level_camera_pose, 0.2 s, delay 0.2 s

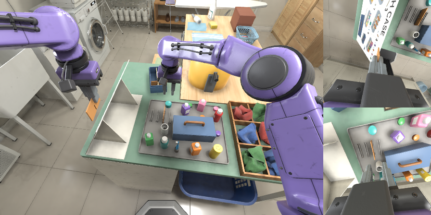R 33 485 474, 0 100 -1, 99 0 -13, 26. L -220 352 317, 0 100 0, 100 0 0, 2. Base. Head 0 52. Camera 702, 0 79 62, 100 0 0
R508621369500600499599500487026 L445588329500600500600500500002 B500500500 E500500

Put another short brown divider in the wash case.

R504642373500600500599500487026 L445588329500600500600500500000
